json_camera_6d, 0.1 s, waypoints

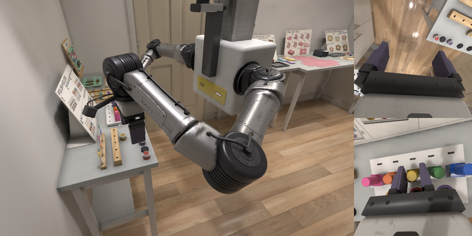R -374 -80 1125, -65 74 19, -35 -51 79, 28. L -130 30 543, 0 85 53, -47 -47 74, 94. Base. Camera 601, 0 -85 -53
{"right": {"position": [-0.374, -0.080, 1.125], "rotation": [-0.676, -0.450, -0.584, -0.345, -0.507, 0.790], "gripper": 0.028}, "left": {"position": [-0.130, 0.030, 0.543], "rotation": [-0.881, 0.251, -0.400, -0.472, -0.471, 0.745], "gripper": 0.094}, "base": [0.000, 0.000, 0.000]}

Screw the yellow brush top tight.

{"right": {"position": [-0.374, -0.079, 1.125], "rotation": [-0.828, -0.230, -0.511, -0.346, -0.508, 0.789], "gripper": 0.028}, "left": {"position": [-0.130, 0.030, 0.543], "rotation": [-0.881, 0.251, -0.400, -0.472, -0.471, 0.745], "gripper": 0.094}, "base": [0.000, 0.000, -0.001]}
